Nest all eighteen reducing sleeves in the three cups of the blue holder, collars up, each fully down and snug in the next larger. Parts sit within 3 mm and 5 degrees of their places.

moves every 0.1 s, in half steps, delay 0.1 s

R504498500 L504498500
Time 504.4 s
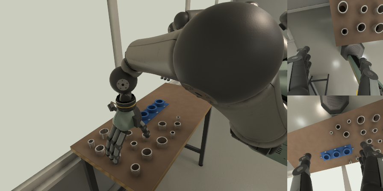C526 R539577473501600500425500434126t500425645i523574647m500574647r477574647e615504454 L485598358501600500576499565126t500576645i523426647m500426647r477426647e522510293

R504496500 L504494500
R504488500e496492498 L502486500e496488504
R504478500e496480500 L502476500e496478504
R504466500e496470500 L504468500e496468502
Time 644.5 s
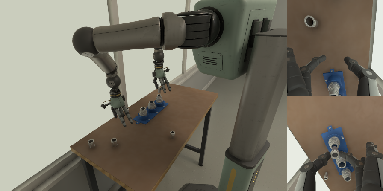C526 R523624531502600498563497423018t500481645i523585642m500517646r477579645e587517543 L453637453501600499437502577048t500534645i523397629m500468647r477398629e452519395

L422508424
R504498500 L422508425r500500499
L424508427
L422510425r500499499
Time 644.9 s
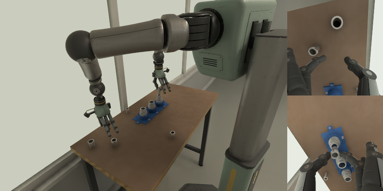C526 R523624531501600498563498423018t500481645i523585642m500517646r477579645e587517543 L435639437501600499437502577048t500534645i523397629m500468647r477400631e453520382

L433510436
L449512449r500497498
L469516469r500497497
L484516484r500498498
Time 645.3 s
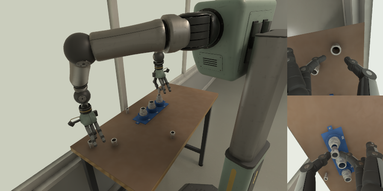C526 R523624531501600498563498423018t500481645i523585642m500517646r477579645e587517543 L423643426501600499437502577048t500534645i523397629m500468647r477399630e453522378

L500508496
L504502500
hold
hold
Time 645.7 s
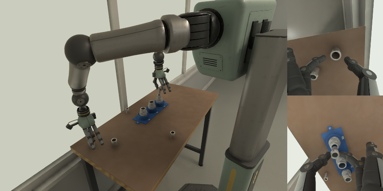C526 R523624531501600498563498423018t500481645i523585642m500517646r477579645e587517543 L422645425501600499437502577048t500534645i523397629m500468647r477398629e453523379

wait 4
L504496502
hold
hold
hold
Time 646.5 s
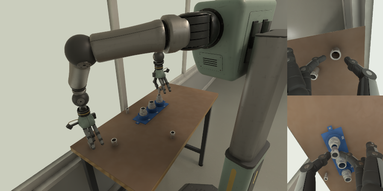C526 R523624531501600498563498423018t500481645i523585642m500517646r477579645e587517543 L422644425501600499437502577048t500534645i523397629m500468647r477398629e453523379

R502504500 L502500500
R500508500 L502502500
R502512500 L502504498
R502514500 L502508498t500498500m500501500
R504514500 L504510498t500497500i500501501m500505499r500501501
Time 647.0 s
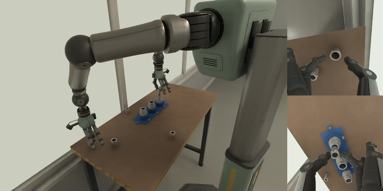C526 R523626531502600498563498423018t500481645i523585642m500517646r477579645e587519543 L422646425501600499437501577048t500534645i523397629m500468647r477398629e453523379

R504514500 L504512500t500499500i500500499m500502500r500499500
R504514500 L504512500t500499500i500500499
R504516500 L502512500t500496499i500502501m500506499r500502501
R502518500 L502508500t500499500i500499499m500501500r500501500
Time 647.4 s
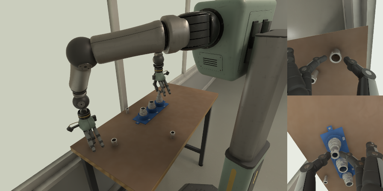C526 R523630531502600498563498423018t500481645i523585642m500517646r477579645e586521542 L422649425501600499437502577044t500532645i523398629m500471647r477397629e453525381

R502518500 L504504498t500496500i500499500m500504500r500499499
R504514500 Lt500496501m500504501
R504510500
Lt500495500m500505500
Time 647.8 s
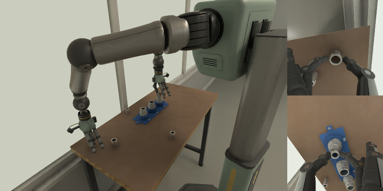C526 R523634531502600498563498423018t500481645i523585642m500517646r477579645e585524542 L422650425501600499437502577035t500528645i523397629m500476647r477400632e453526381

R504500500 L502498500t500495500m500506500
Lt500499500m500502500
Lt500496499m500506498r500499499
Rt500507497m500489496r500499500 L504496500t500493498i500503503m500512496r500501501
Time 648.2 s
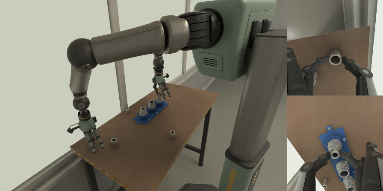C526 R523634531501600498563498423018t500481645i523585642m500517646r477579645e586524542 L422650425501600499437502577031t500526645i523397629m500478647r477399631e453526381

R502500500t500502499m500496499r500499500 L504484500t500490497i500507506m500516494r500505504
Rt500499500m500501500r500501500 L504470502i500508506r500507505
Rr500501500 L507448505t500489497i500507506m500515495r500507506
Rt500499500 L515434513i500506505r500507505
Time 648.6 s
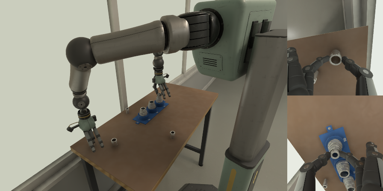C526 R523634531502600498563498423021t500480645i523585642m500518647r477579645e585524542 L422646425501600499437502577029t500526645i523405635m500479646r477406636e453523378

Rt500499500m500501500 L533440531i500507504r500507504
R504498500t500497500m500503500 L544454542i500505504r500506504
R504486500t500493500i500506496m500506500r500508496e494490499 L533472531498500498500r500506503
R504472498t500498500i500509494m500501500r500513493e496476500 L520488516r500506503
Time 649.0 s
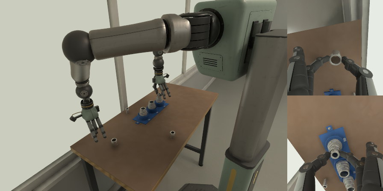C526 R523634531502600498563498423025t500478645i523586642m500520647r477579645e585523542 L429635432501600499437501578028t500525645i523413642m500479647r477413641e453519377

R505466485t500497500i500512491m500503500r500515491e498480502 L535494533
R507470469t500495500i500510492m500505500r500513491 L562490560r500504502
R510484443t500494500i500507494m500507500r500511492 L578486573r500504502
R514500416i500506495m500505500r500508494 L580484576e494498561
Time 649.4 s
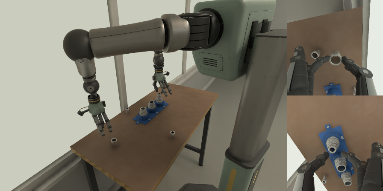C526 R523628527501600499563498423034t500473645i523598633m500525647r477595635e586520542 L438633441501600498437502577028t500525645i523413642m500479647r477419644e452519384

R516510398r500505496 L578486576e497496565
R515514392r500502498 L576486575e499502568
R515516388 L578488575e502506574
R517516388r500501499 L578486575e506506576
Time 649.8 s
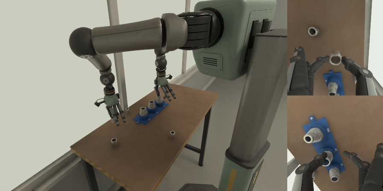C526 R526630504501600498563498423042t500469645i523602629m500529647r477601630e580524538 L455631458501600498437502577028t500525645i523413642m500479647r477421645e452519398

R517514392 L576486573e510506575
R515514392r500503497 L578486576e515504585
R517518392 L578488575e519506587
R515516390 L578486576e523506586
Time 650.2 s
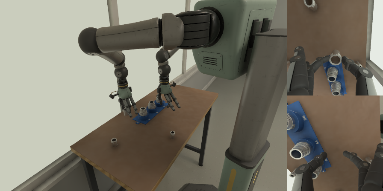C526 R528634480501600498563498423042t500469645i523602629m500529647r477601631e571530529 L472628474501600498437503577028t500525645i523413642m500479647r477421645e455520415

R517516388r500503497 L578486576e529504586
R517514390 L578484575
R515514390 L578484576
R516518396 L578490573
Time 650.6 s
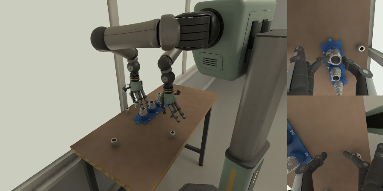C526 R531638456501600498563498423042t500469645i523602629m500529647r477600631e561538514 L488626490502600498437503577028t500525645i523413642m500479647r477421645e463521434

R515518408 L576488573502500502500
R513518426 L574490571
R507518455 L560498558
R504518479 L549508545
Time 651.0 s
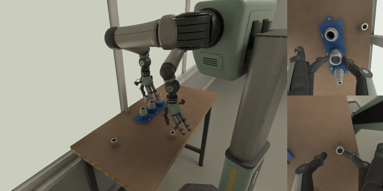C526 R534642437502600498563498423042t500469645i523602629m500529647r477600631e556544502 L504624506501600499437502577028t500525645i523413642m500479647r477421645e473523449

R503512494 L529514525
R502504498 L513516509
R502500498 L502510500
L500502498
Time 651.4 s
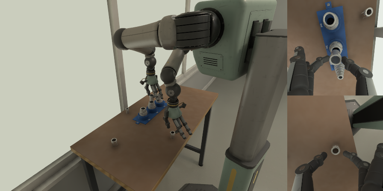C526 R534644436501600498563498423042t500469645i523602629m500529647r477600631e556545501 L509627510501600498437502577028t500525645i523413642m500479647r477421645e477525453

hold
L504498500
hold
hold
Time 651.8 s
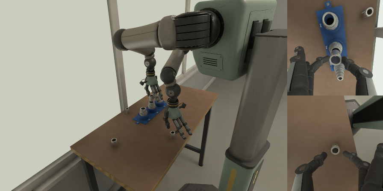C526 R534644436501600498563498423042t500469645i523602629m500529647r477600631e556545501 L509627510501600499437502577028t500525645i523413642m500479647r477421645e477525453

hold
L502498498
hold
hold
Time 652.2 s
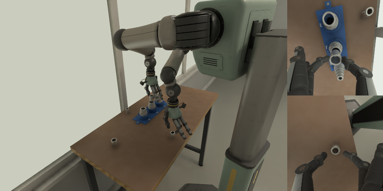C526 R534644436501600498563498423042t500469645i523602629m500529647r477600631e556545501 L509628510501600499437502577028t500525645i523413642m500479647r477421645e477525453

hold
L502500498
hold
hold
hold
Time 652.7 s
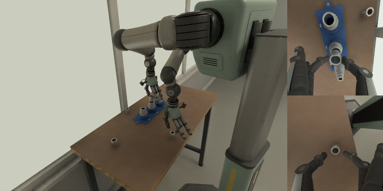C526 R534644436501600498563498423042t500469645i523602629m500529647r477600631e556545501 L509628510501600499437502577028t500525645i523413642m500479647r477421645e477525452

R504500500 L504500500
R504504498 L504502502
R504506498 L502506502
R504508498t500502500m500499500r500502498 L502506500
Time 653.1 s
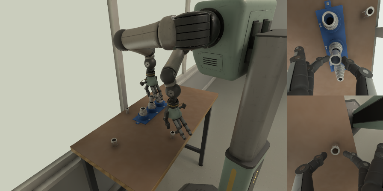C526 R534645436501600498563498423042t500469645i523602629m500529647r477600631e556545501 L509629511501600499437502577028t500525645i523413642m500479647r477421645e477526453

R504512498t500504499i500499501m500494499 L504508498
R504516500t500501500i500500499m500498500 L504512498
R504514500t500501500m500498500 L502516500
R502512500t500504500i500499501m500494499r500502498 L502516500
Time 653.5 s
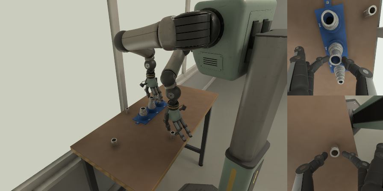C526 R534648436502600498563498423037t500471645i523601630m500526647r477600632e556547500 L509632510501600499437502577028t500525645i523413642m500479647r477421645e478528453

R502508500t500501500i500501499m500499500r500503497 L504516500e507506505
R502506500t500504500m500496500 L504518500e509506509
Rt500505500m500496500 L502514500
Rm500496500 L502510498
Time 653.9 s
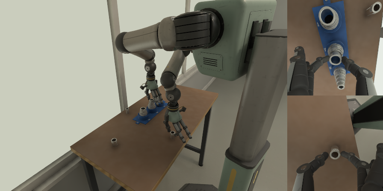C526 R534650436501600498563498423029t500475645i523602629m500522646r477599632e556548500 L509636510501600499437502577028t500525645i523413642m500479647r477421645e479529454

Rt500505500m500496500
Rt500504500m500496500
Rt500501500m500498500
Rt500504498i500499501m500492497r500502498
R502496500t500507497i500497503m500487495r500499501e496492500 Lt500492498m500511497r500501500
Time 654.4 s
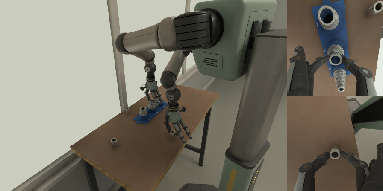C526 R534650436501600498563498423024t500478645i523602629m500520647r477599632e556548500 L509637510501600499437502577028t500525645i523413642m500479647r477421645e479530454

R502486500t500509497i500494505m500485495r500495504 L502500500t500497499i500499500m500504499
R502470500t500509497i500494505m500486495r500494504 Lt500501500m500499500r500499500
R501448508i500494505r500494504 Lr500499500
R496432519i500494505r500494504 L504498500t500501500
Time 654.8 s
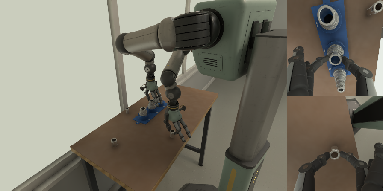C526 R534645436501600498563498423022t500478644i523597634m500518646r477593637e555544501 L509637510501600499437502577031t500526645i523413641m500477647r477421645e479530454

R486436544i500493505r500493504 Lt500501500i500502501m500500499
R480450560i500493504r500493504 L504496500t500503500m500498500
R486474544i500493504r500494504 L502486500t500507500i500495497m500492500r500492496
R497490514i500493504r500494503 L502474498t500502500i500491494m500497500r500488493
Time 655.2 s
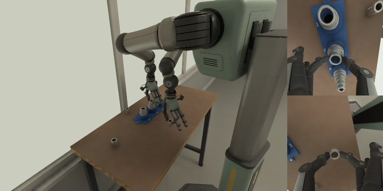C526 R530633446501600498563498423022t500478644i523589639m500518646r477585642e557536510 L509637510501600499437502577034t500528645i523415642m500476647r477421645e479529453

Ri500493504 L497466488t500503500i500489492m500496500r500484490
Ri500493504r500498501 L490468477t500503500i500494495m500497500r500487492
Ri500494503r500498501 L475480456t500502500r500489492
R502500500 L459494434r500493494
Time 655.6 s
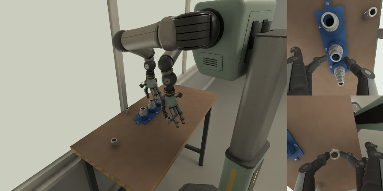C526 R530633446501600498563498423022t500478644i523581644m500518646r477581644e557536510 L507630507501600499437501577044t500532645i523407637m500471647r477403634e473526449

L450504419i500489491
L447510413r500496496
L447512411i500491493r500497498
L449512411i500497497e460492420
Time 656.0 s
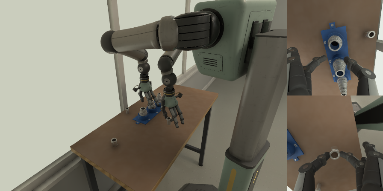C526 R530633446501600498563498423022t500478644i523578645m500518646r477579645e557536510 L495632489501600499437501577045t500532645i523399631m500470647r477402633e462525431

L449510413498500500500r500496496
R501496508 L447510411
R488490543e502456524 L447512413
R472482583e512444543 L447512411
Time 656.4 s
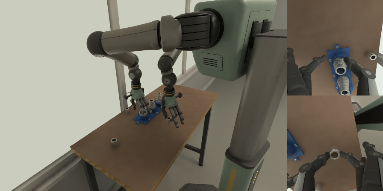C526 R529633448502600498563497423022t500478644i523578645m500518646r477579645e557533512 L483635470501600499437502577045t500532645i523398629m500470647r477398630e455524412

R466478602e528458555 L447510413
R466478604e532466553 L447510413
R466478602 L447510413
R466478602 L449510411
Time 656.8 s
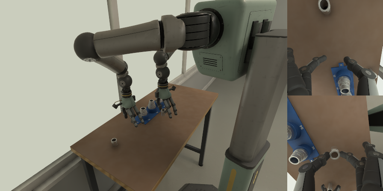C526 R522629470502600498563498423022t500478644i523578645m500518646r477579645e564524523 L470637451501600498437502577045t500532645i523398629m500470647r477397629e452522392

R464478600 L449512409
R466478598 L449512415
R466480602 L456514424
R468482600 L466516441
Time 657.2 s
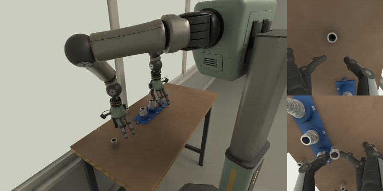C526 R513624492502600498563497423022t500478644i523578645m500518646r477579645e569519530 L458640432501600499437502577045t500532645i523398629m500470647r477397629e454522374

R474488585 L480516466
R481494566 L492514485
R488504539 L499510494
R496512517 L502504498500500500500
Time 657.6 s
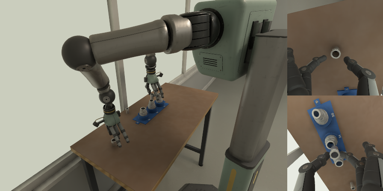C526 R508623509502600498563497423022t500478644i523578645m500518646r477579645e570518531 L454644426501600498437502577045t500532645i523398629m500470647r477397629e455523371

R502510502
R504502500
hold
hold
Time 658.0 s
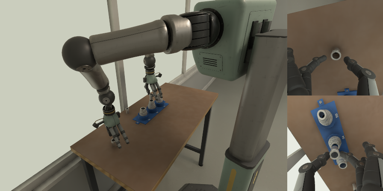C526 R507625510502600498563498423022t500478644i523578645m500518646r477579645e570519530 L454645426501600498437502577045t500532645i523398629m500470647r477397629e455523371

hold
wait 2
L502496502
hold
hold
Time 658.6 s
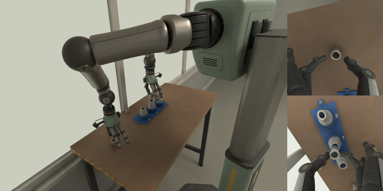C526 R507625510502600498563498423022t500478644i523578645m500518646r477579645e570519530 L454644426501600498437502577045t500532645i523398629m500470647r477397629e455523371

hold
R504502500 L502500500
R504506498 L502502500
R504508498 L502506498
R504508500 L502508498t500499500m500501500
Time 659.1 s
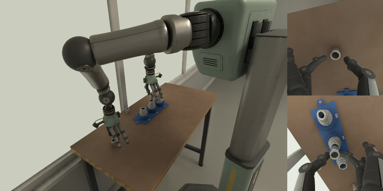C526 R507626509502600498563498423022t500478644i523578645m500518646r477579645e570520530 L454645426501600498437502577045t500532645i523398629m500470647r477397629e455523371

R504510500 L502512498e497504512
R504512500 L504514498t500498500m500502500e496500517
R504514500 L504512500t500497499m500504499e497506514
R504516500 L502510500t500494499i500503503m500509498r500503503e501514506
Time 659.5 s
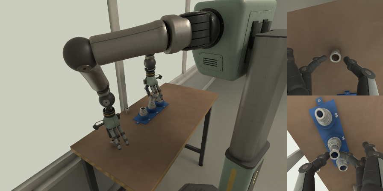C526 R507629509502600498563497423022t500478644i523578645m500518646r477579645e569522530 L454648426501600498437502577043t500531645i523398629m500471647r477397629e455524373

R502516500 L502508500t500497500i500499500m500503500r500500501
R502518500 L502506498t500496500m500504500
R504514500 Lt500496500i500499499m500503501r500499499
R504510500 Lt500495500
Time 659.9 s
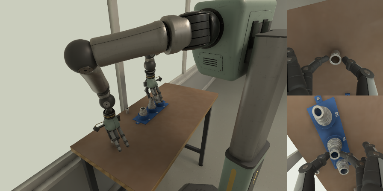C526 R507633509502600498563497423022t500478644i523578645m500518646r477579645e569524529 L453650426501600498437502577033t500527645i523398630m500476646r477398630e455525373

Lt500496500m500504500
Lt500501500m500505500
Lt500498499i500499499m500505498r500499499
Lt500494498i500502501m500510496r500501501
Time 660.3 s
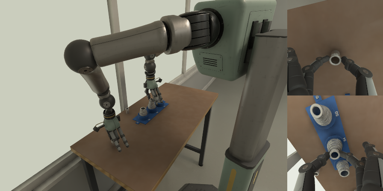C526 R507634509502600498563498423022t500478644i523578645m500518646r477579645e569525529 L453650426501600498437502577029t500525645i523399630m500479647r477399631e455525373

Rt500507498m500490497r500499500 L504496500t500489497i500505504m500513495r500505504
R504500500t500502499m500497499 L504484500i500507506r500507505
Rt500499500m500501500r500501500 L502470502i500506504r500507505
Rr500501500 L507452507i500504503m500513496r500507505
